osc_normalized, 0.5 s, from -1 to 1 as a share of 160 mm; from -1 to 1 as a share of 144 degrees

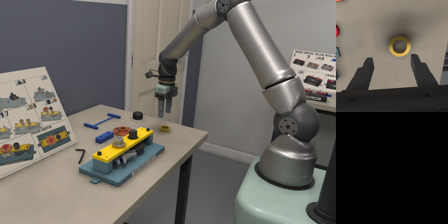R 535 -221 951, 0 0 -100, 1 -100 0, 58. Camera 52 833 1360, 38 -86 -33, -90 -43 8

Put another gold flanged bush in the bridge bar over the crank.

[-0.002, -0.096, -0.266, 0.000, 0.000, 0.000, -0.06]
